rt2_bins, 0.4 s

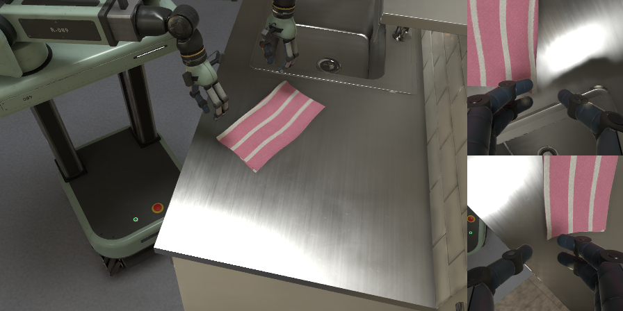R 446 182 992, 33 9 -94, 91 25 34, 28, tips 0 -23 145, 12 22 147, -12 22 147. L 381 435 989, 13 -10 -99, -96 -27 -9, 28, tips 0 23 145, 12 -22 147, -12 -22 147. Camera 1126 -200 1836, -50 33 -80, 54 84 2

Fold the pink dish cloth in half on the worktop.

0 128 127 143 128 130 128 198 128 128 128 128 128 128 128 128 128 128 128 143 131 127 128 197 128 128 128 128 128 128 128 128 128
